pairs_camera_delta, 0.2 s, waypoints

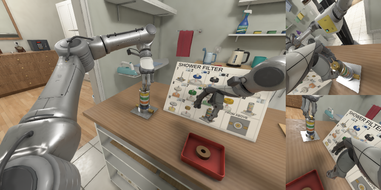R 251 67 460, -25 86 44, -8 -47 88, 68, tips 12 9 134, 26 92 136, 7 93 136, -11 43 71. L 10 -48 593, 0 88 47, -17 -46 87, 39, tips 14 -23 134, 25 -78 135, 7 -78 135, -11 -44 70. Head 35 28. Camera 1281, 0 -88 -47

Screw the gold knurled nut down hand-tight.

R: position x=+0 y=+0 z=+0 thumb thumb_x=+0 thumb_y=+0 thumb_z=+0 index index_x=+0 index_y=+0 index_z=+0 middle middle_x=+0 middle_y=-1 middle_z=+0 ring ring_x=+0 ring_y=+0 ring_z=-1 | L: position x=+0 y=+1 z=+0 rotation rx=-0.1 ry=-10.5 rz=-5.6 thumb thumb_x=+0 thumb_y=+0 thumb_z=+0 index index_x=+0 index_y=+0 index_z=+0 middle middle_x=+0 middle_y=-1 middle_z=-1 ring ring_x=+0 ring_y=+0 ring_z=+1 | head pan=-0.2 tilt=+0.0
